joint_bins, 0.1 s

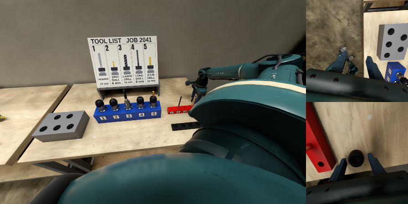R joints 58 91 -90 76 -81 60 -73, 305 -633 825, 0 1 -100, 83 -56 0, 56. L joints 87 49 -73 93 -92 105 -97, 493 266 1052, 0 0 -100, 64 -77 0, 50. Torso joints 416. Base. Head -40 46. Camera 91 -52 1345, 53 -45 -72, -64 -76 0

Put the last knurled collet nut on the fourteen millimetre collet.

128 128 128 128 128 128 128 130 128 128 128 128 128 128 128 116 128 128 128 128 128 128
